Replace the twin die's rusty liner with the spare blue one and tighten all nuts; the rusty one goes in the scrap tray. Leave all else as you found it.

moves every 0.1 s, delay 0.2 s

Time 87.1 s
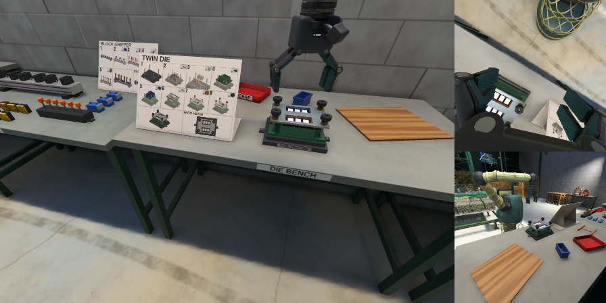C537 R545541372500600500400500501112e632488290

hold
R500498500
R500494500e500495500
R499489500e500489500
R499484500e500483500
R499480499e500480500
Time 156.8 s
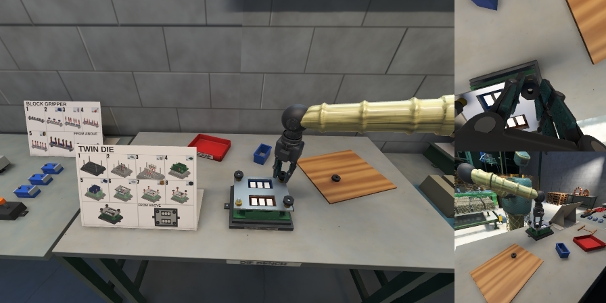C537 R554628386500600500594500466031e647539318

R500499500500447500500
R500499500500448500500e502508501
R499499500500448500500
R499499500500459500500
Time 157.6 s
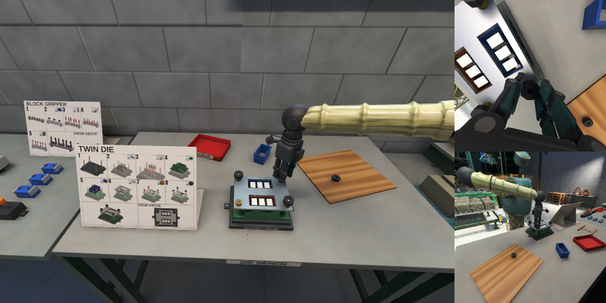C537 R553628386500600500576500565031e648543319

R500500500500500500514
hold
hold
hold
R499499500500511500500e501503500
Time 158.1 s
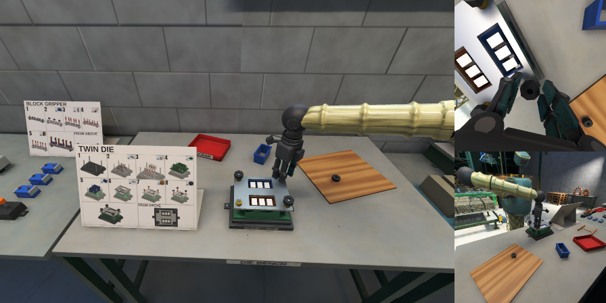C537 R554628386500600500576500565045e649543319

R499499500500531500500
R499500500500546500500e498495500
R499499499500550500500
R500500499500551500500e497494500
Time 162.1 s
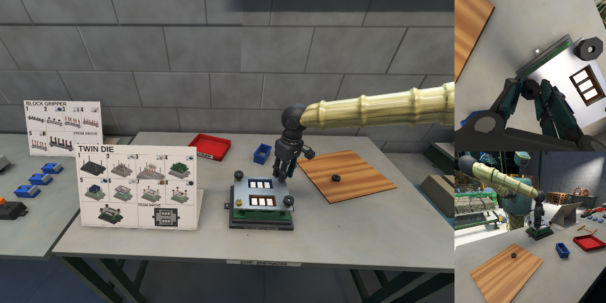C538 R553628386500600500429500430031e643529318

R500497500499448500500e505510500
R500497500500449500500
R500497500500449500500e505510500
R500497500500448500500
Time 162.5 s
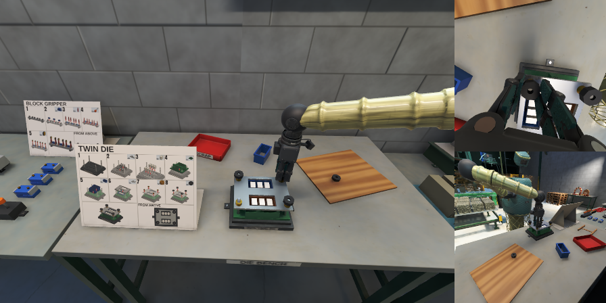C537 R553628386500600501497501400031e645533318

R500496500500448500500e504508500
R500496500500449500500e503508500
R500496500500449500500e502506500
R500496500500449500500e502506500
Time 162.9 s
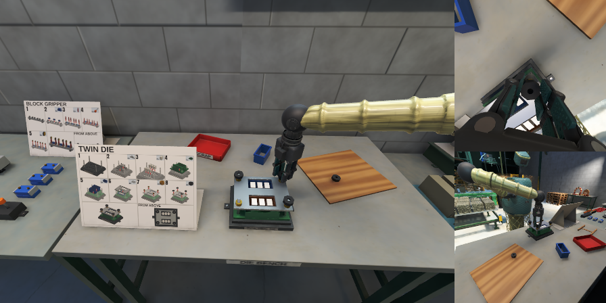C538 R553628386499600500567501426031e647538318

R500496500500448500500e503507500
R500496500500448500500e503508500
R500495500500449500500e502505500
R499495501500454500500e502504500
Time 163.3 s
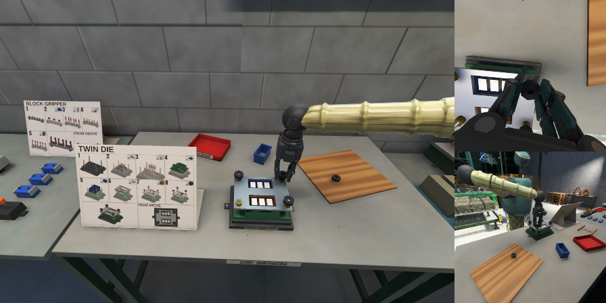C538 R553628386499600500600501503031e648541318

R499497500500472500500
hold
hold
R500500500501500500500
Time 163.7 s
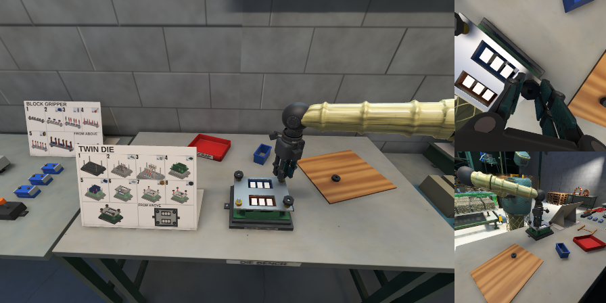C537 R553627386500600500593501536031e649542318

hold
hold
R499493500
R499485500
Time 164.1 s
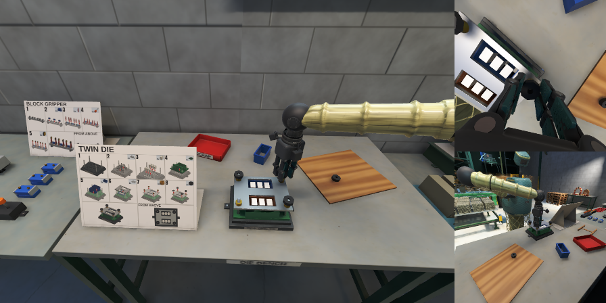C537 R554627386500600500593500536031e649542318

R501476501500501500500
R504472502500504499500
R511479507499512499500e504494493
R519489512500520500500e507501492
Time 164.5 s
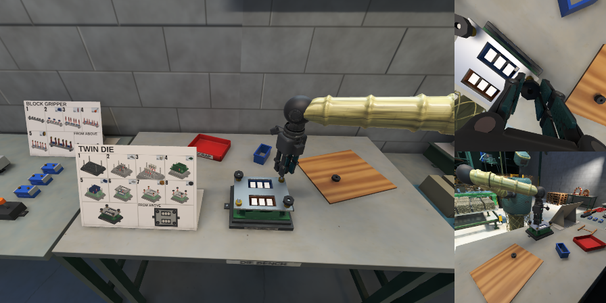C537 R555617387500600501595500532031e649538316

R530500518500529500500e510504490
R539506523500537500500e510505490
R543510526500543500500e509506491
R544514527500546499500e508507493
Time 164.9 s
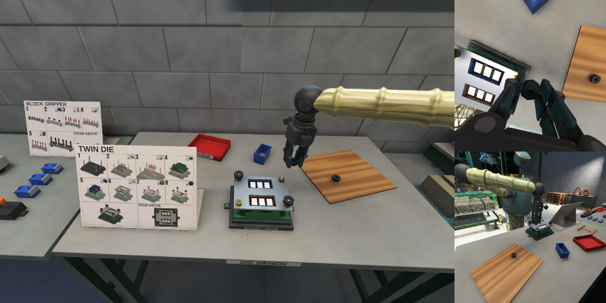C537 R569617395499600500599501485031e652539312

R544519526501546499500e506507495
R543522526501546499500e505508497
R542523525501546499500e504509499
R542523525501546499500e502508501
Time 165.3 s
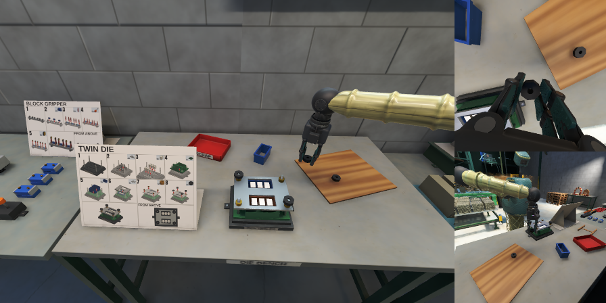C537 R586624405500600500573500431031e655543310

R543524526501547499500e501508502
R543524526501546500500e499509505
R541523525500544500500e498509506
R538522523500542499500e496508508
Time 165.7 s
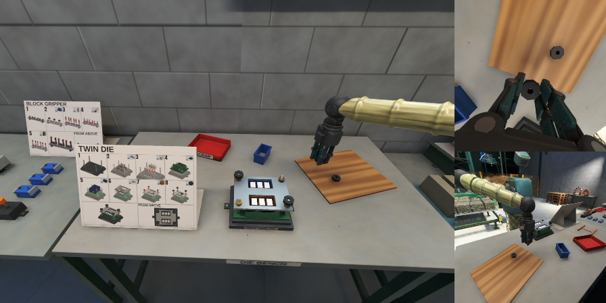C537 R607636417499600500504500400031e655547311

R530524518501534499500e497509507
R521526513501524499500e497510507
R510526507501513499500
R502524503
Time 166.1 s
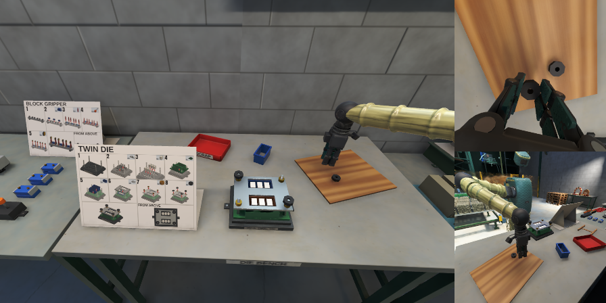C537 R619647424499600500460499408031e654551315

R499520500
R499514499
R499507499500500500500
R499502499500500500517
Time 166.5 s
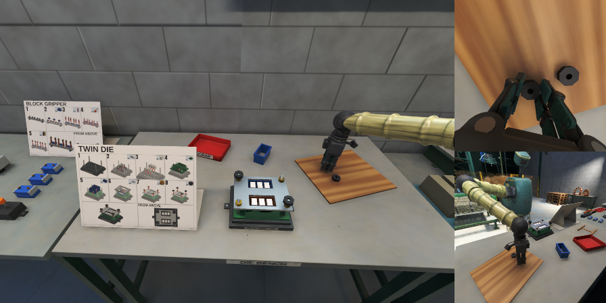C537 R620654424500600500458500409031e653554317

hold
hold
hold
hold
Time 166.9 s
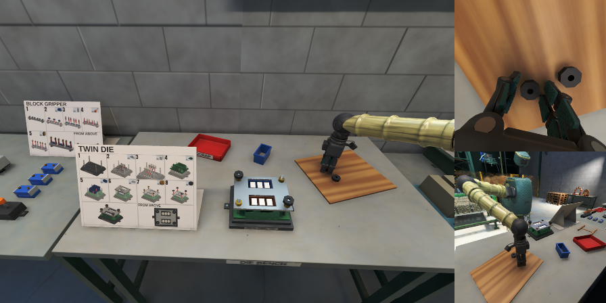C537 R620655424500600500458500409048e653554317

hold
R499492500
R499483500500501500500
R495474498500504500500e502492495
R488469496500508500500e502489494
R476471492500518500500e499485496
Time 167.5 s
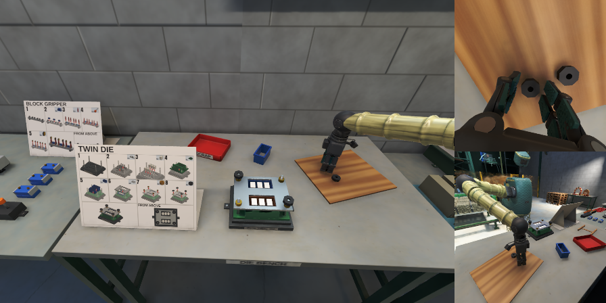C537 R619651424500600500457500410048e653552316

R465475488500527500500e496482499
R456477485499533500500e492480502
R451475484499537500500e490478503
R449475483500539500500e488477504
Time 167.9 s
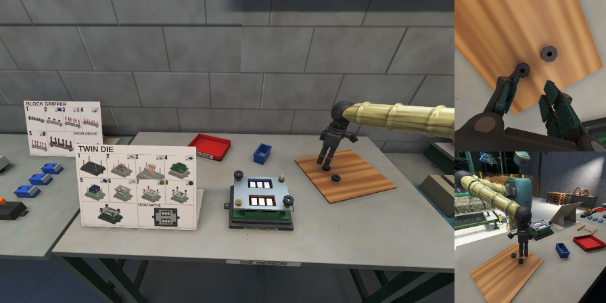C537 R605638419500600500427500431048e652544315

R450475482500539500500e486475505
R450475482499539500500e484475506
R449475483499539500500e482475507
R448479483499540500500e479474508
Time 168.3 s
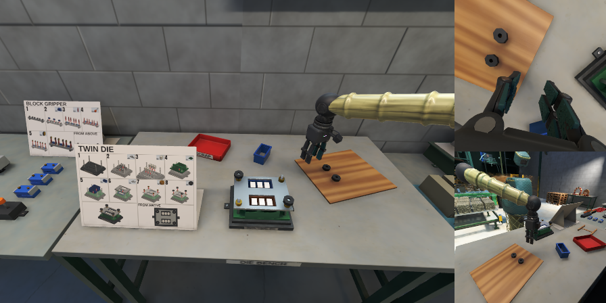C537 R584627412500600501401501483048e646533317

R447483482500540501500e476474510
R445489481500539501500e473475512
R445495481500539501500e469476514
R445500481499540500500e465477515
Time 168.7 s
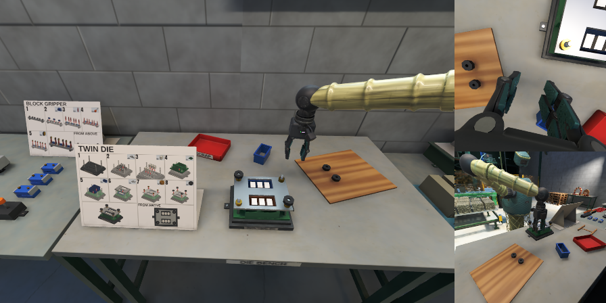C537 R564620406500600501406500534048e636522321

R444500481499539500500e462476515
R444500482500539501500e460476514
R445500481500539501503e457475513
R448500482500537500500e456476511
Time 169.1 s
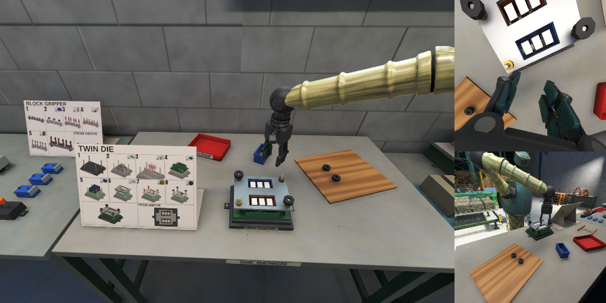C537 R540619398501600500441501580048e620511327

R452500484500534500500e457478509
R462501487500527501500e465483506
R472500491500520501500e475488503
R483500494500512501500e484493502
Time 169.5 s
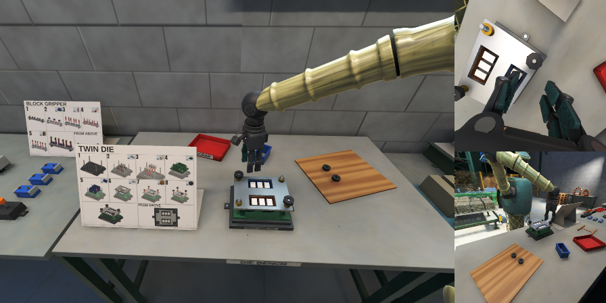C537 R519620392501600500489500599051e602502332

R491500496500507500500e492497501
R495500498500504500500e496499501
R497500499
hold
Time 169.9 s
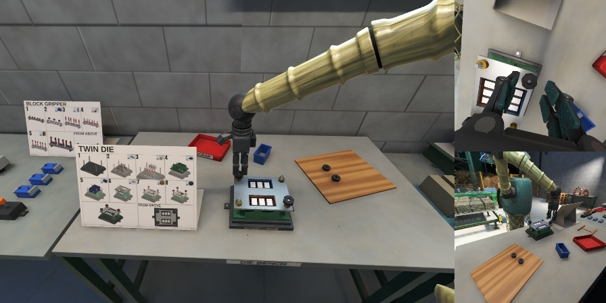C537 R512620389500600500507500600051e596500332

hold
hold
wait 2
R500504500
R500509499500500500497
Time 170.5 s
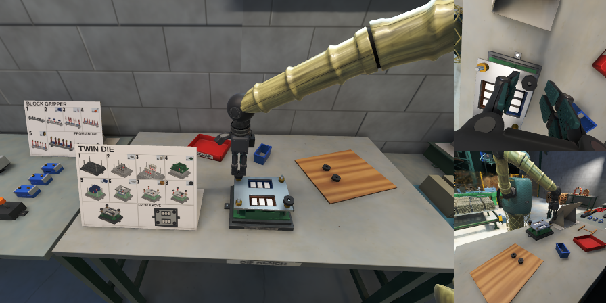C537 R511620389500600500507500600051e596500333

R500515499500499500500
R501519499
R501517499e499508506
R500511500500500500472
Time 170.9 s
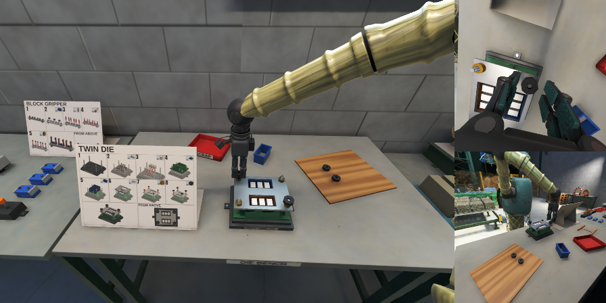C537 R512627389500600499506501600048e595501335

hold
hold
hold
R499500500501496500500
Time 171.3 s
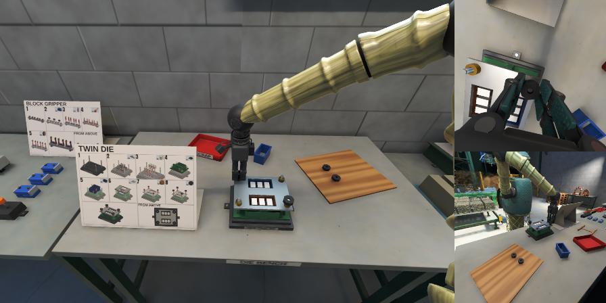C537 R512629389500600499506501600031e595503336

R499500500501477500500e510510503
R499500500500456501500
R499500500500446501500e520522507
R499500500500445501500e520523507
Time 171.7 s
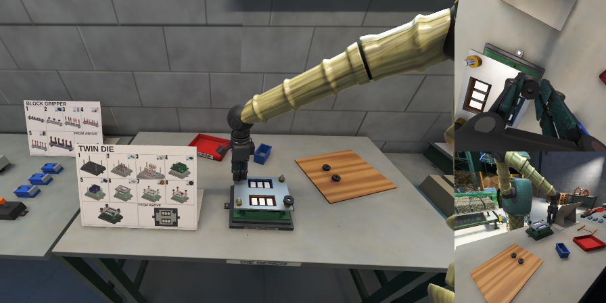C537 R512628389501600500474500596031e598506337

R499500500500446501500e519523506
R499500500499446501500e517523505
R499500500499446501500e515522505
R499500500499446501500e514519504
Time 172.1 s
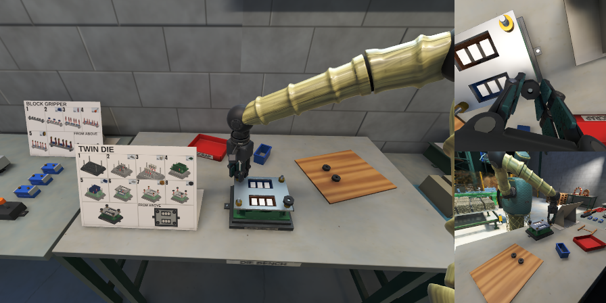C537 R512629389501600500412500548031e606516339

R499500500500446501500e511520505
R499500500500446501500e512520504
R499500500500447500500e510519504
R499500500499447500500
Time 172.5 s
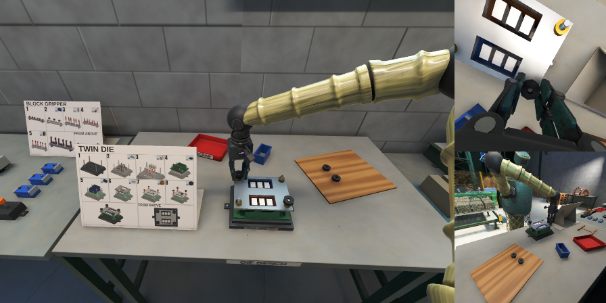C537 R512629389500600500405501470031e611524341

R499500500499446500500e508516503
R499500500499446500500
R499500500499446501500e507516503
R499500500499447501500e507516503
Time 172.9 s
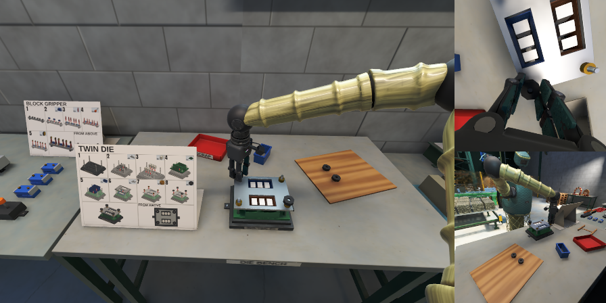C537 R512628389501600500455501411031e614530342

R499500500499448500500e508515502
R499500501499449500500
R499500501499449500500e505513502
R499500501499449500500
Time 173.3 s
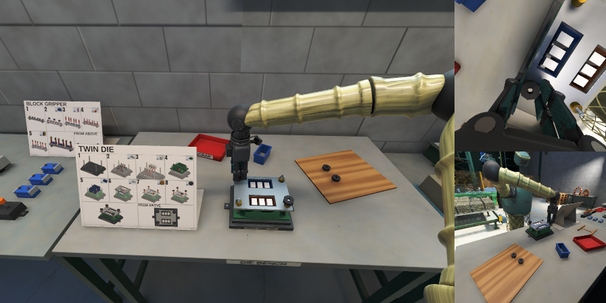C537 R512629389500600501540501408031e616535343

R499500501499449500500e504512502
R499500501499449500500
R499500501499449500500e503511502
R499500501499449500500e502512503
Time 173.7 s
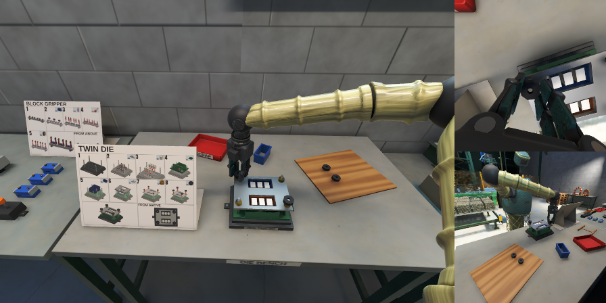C537 R512628389500600501588501453031e618540343

R499500501500449500500e502510502
R498500501500449500500e501509502
R498500501500449500500e501510502
R498500501500449500500
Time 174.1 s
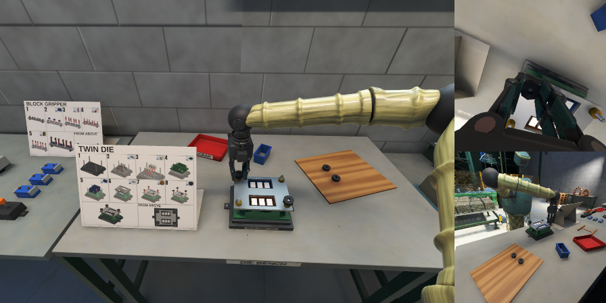C537 R512628389500600500593500536031e620544344

R498500501500451500500e501508502
R498500501500468500500
R498500501500487500500
hold
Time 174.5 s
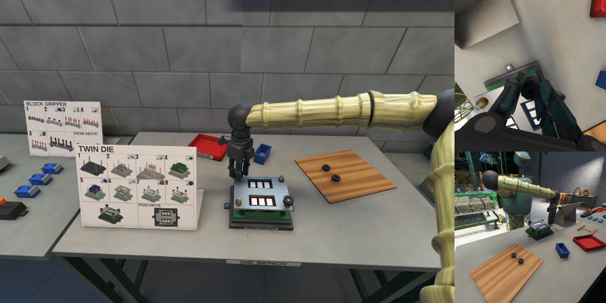C537 R512629389500600500561500580031e620547344

hold
R498500501500501500514
hold
hold
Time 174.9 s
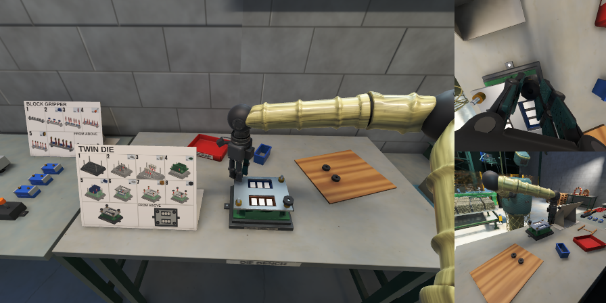C537 R512629389500600500558500581031e620547344

hold
R500500499500502500500
R500500499500519500500e501498499
R500500499500540500500e499495499
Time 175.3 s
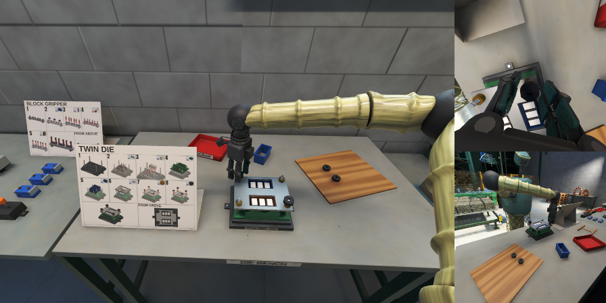C537 R512629389500600500560500580045e620547345

R500500500500550500500e498493499
R500499500500552500500e499491498
R500499500500552500500e497491499
R500500499500552499500e497491499
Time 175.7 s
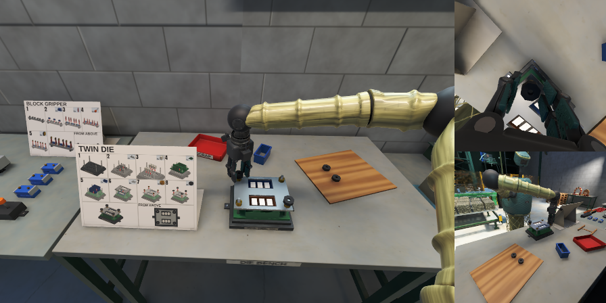C537 R512628389499600500599501516045e620544344

R499500500500552499500
R499499500500552500500e498490498
R500499500500552500500
R500500500500552500500e497492499
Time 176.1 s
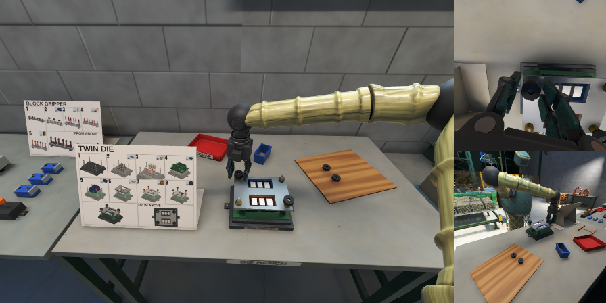C537 R512629389500600500582500442045e618540344

R500499500500552499500
R500500499500552500500e496490498
R499499500501551500500e496490498
R500500500500551500500
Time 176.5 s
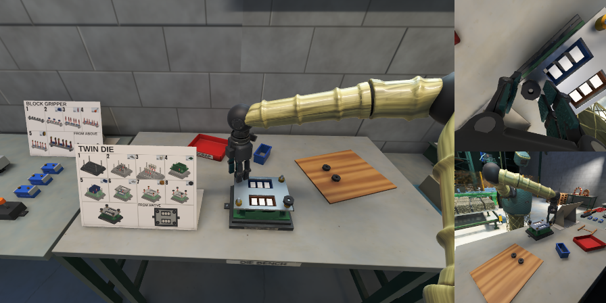C537 R512628389500600500518500402045e617535343

R500500500500552500500e495487498
R500500500500552499500e495487498
R500499499500552499500e493487498
R500499500500552500500
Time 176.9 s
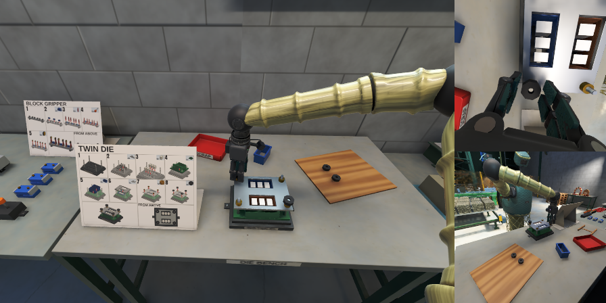C537 R512629389500600500444500417045e614530342

R499499500500552500500e493487498
R499500500500552500500
R500500500500552500500e491484497
R500500500500553500500e491484496
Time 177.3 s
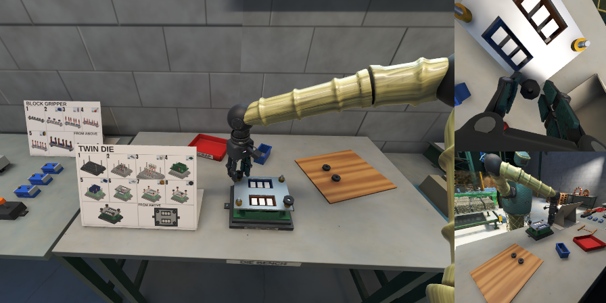C537 R512629389500600500402500480045e611524341

R500499499500554500500e490483496
R500499499500554500500e488482496
R500499500500554500500e487481495
R500500500500554500500e485481495
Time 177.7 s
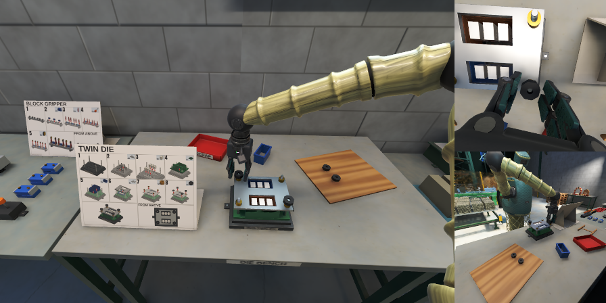C537 R512629389500600500418500557045e606516339

R500500500500554499500e483479495
R500500500500545499500
R499499500500531500475e490488496
R499499500500517500500
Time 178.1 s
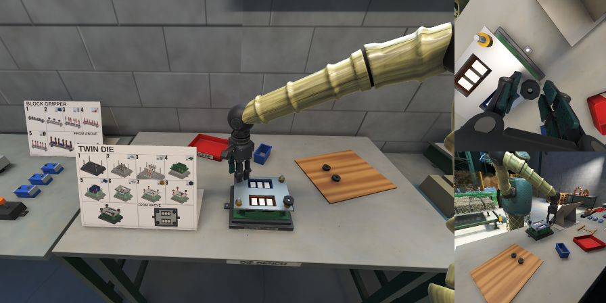C537 R512629389500600500475500597044e599508337

hold
hold
hold
R500500500501486500500
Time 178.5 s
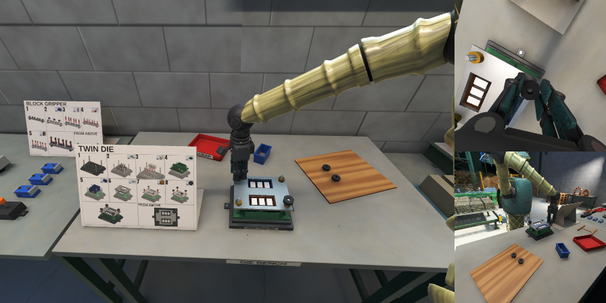C537 R512628389500600499485501599031e598506337

R500500500501464500500e515515504
R500500500500450500500
R500500501500446501500e518523506
R500500501500445501500e519523505
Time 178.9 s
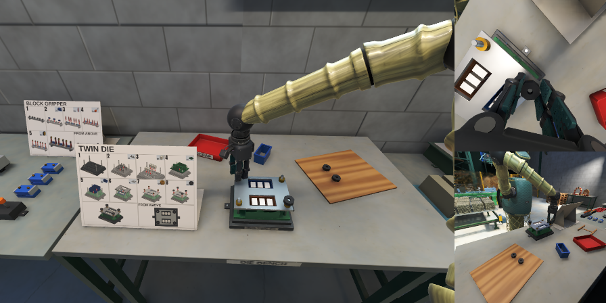C537 R512628389501600500436501577031e602511338

R500500501500445501500e516522505
R499500501500445501500e513520505
R499500501500446501500e512519504
R499500501500446501500e511519504
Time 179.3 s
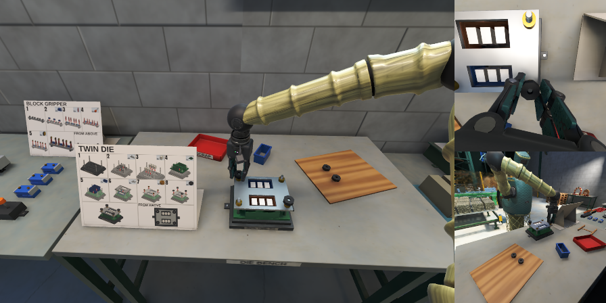C537 R512628389500600500400500507031e608520340

R499500501500445501500e511518503
R499500501500445501500e510517503
R499500501500447501500e509517503
R499500501500448501500e507516503
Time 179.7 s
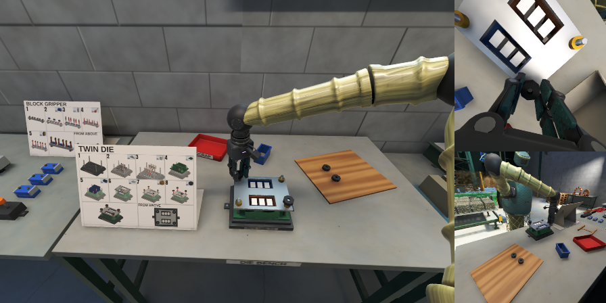C537 R512628389501600500426501433031e612527342

R499500501500448501500e508516502
R498500501499448501500
R498500501499448501500e506516503
R498500501500448501500
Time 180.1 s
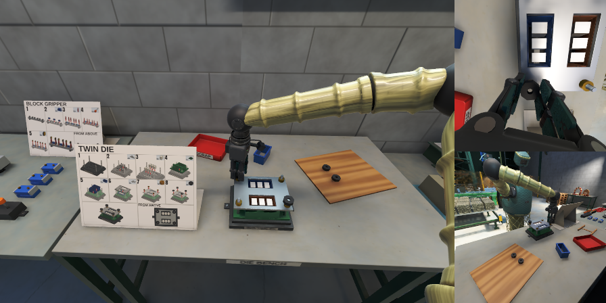C537 R512628389501600500483500401031e615532342

R498500500500447501500e506514502
R498500500499448500500
R498500500499448500500e505513502
R498500500499448500500
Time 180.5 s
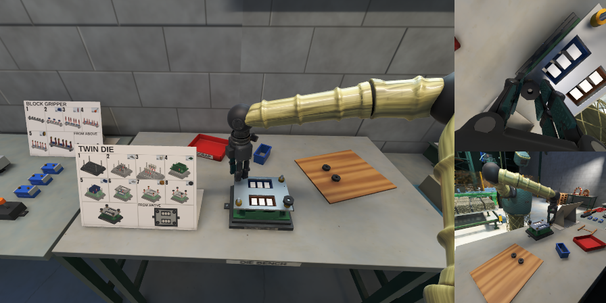C537 R512628389500600501557500418031e617537343

R498500500499448500500e504512502
R498500500499448500500
R498500500499448500500e503511502
R498500500500448500500
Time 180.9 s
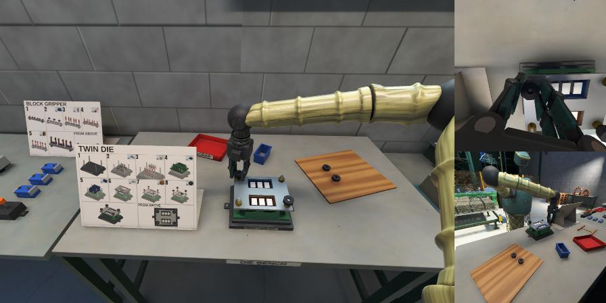C537 R512628389500600500598500480031e619542344

R498500500500447500500e502511502
R499500500500447500500
R499500500500448500500e503510501
R499500500500460500500
